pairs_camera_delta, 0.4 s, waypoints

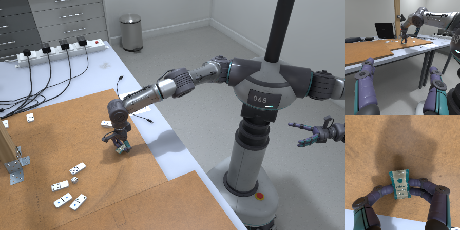R -181 122 981, -3 78 62, -73 -44 52, 21, tips 0 -18 83, 8 14 85, -8 14 84. L 398 60 876, -100 3 8, 5 -57 82, 83, tips 0 50 96, 8 -49 97, -8 -49 97. Camera 726, -1 -77 -64

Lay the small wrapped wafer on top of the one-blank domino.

R: position x=-16 y=-39 z=+3 rotation rx=+0.1 ry=+10.8 rz=+8.9 grip=-15 thumb thumb_x=+0 thumb_y=+5 thumb_z=-1 index index_x=+0 index_y=-4 index_z=-2 middle middle_x=+0 middle_y=-4 middle_z=-1 | L: position x=+0 y=+0 z=+0
